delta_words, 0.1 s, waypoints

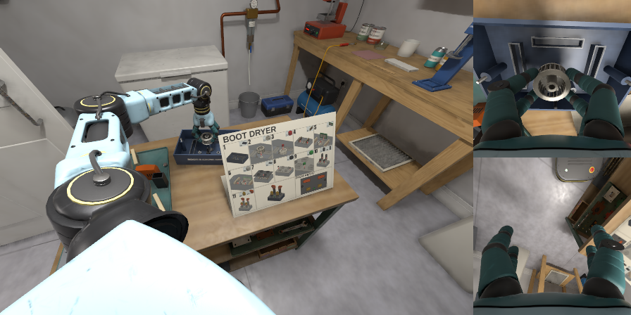R 414 290 -10, 0 100 0, -74 0 67, 112, tips 19 -66 131, 19 66 131, -19 66 131, -19 -66 131. L -133 510 578, 0 100 0, 100 0 1, 38, tips 19 27 130, 19 -27 131, -19 -27 131, -19 26 130. Base. Head 42 48. Camera 603, 0 75 67, 100 0 0

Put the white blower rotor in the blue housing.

R right 0 tipaway 0 L right 8 down 9 near 3 tipaway 0 close 14t500487497i500520494m500520494r500482494 B500500500 E498500
